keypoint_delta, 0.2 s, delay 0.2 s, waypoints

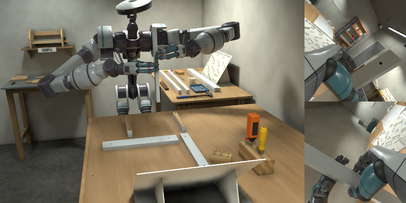R 1 304 1536, 99 -2 17, 17 2 -99, 38, tips 21 28 153, 30 86 154, 6 87 154. L 22 239 1537, -98 7 -16, -16 0 99, 75, tips 21 -10 153, 29 -105 154, 5 -106 155. Base. Camera 1496, -1 31 95, 100 3 0

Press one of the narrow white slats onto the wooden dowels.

R500506501502520487498520517t504540487i499474491m500485495 L540500510499500504501500496t500500500i500500500m500499500 B500500500
